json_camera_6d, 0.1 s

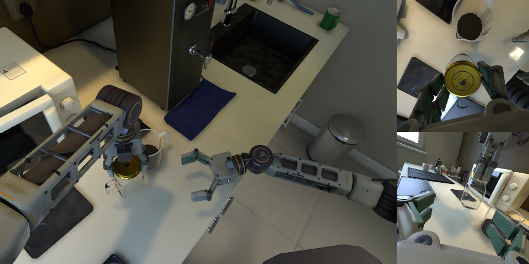R -35 137 843, -96 22 -16, -27 -81 52, 112. L -190 87 761, -12 60 79, 97 -10 22, 71. Camera 876, 13 -57 -81
{"right": {"position": [-0.035, 0.137, 0.843], "rotation": [0.010, -0.542, -0.840, -0.273, -0.810, 0.519], "gripper": 0.112}, "left": {"position": [-0.190, 0.087, 0.761], "rotation": [-0.211, -0.796, 0.568, 0.970, -0.097, 0.224], "gripper": 0.071}}

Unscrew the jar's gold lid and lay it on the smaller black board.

{"right": {"position": [-0.035, 0.137, 0.843], "rotation": [0.010, -0.543, -0.840, -0.273, -0.809, 0.520], "gripper": 0.112}, "left": {"position": [-0.150, 0.105, 0.752], "rotation": [-0.024, -0.792, 0.610, 0.991, 0.061, 0.118], "gripper": 0.055}}
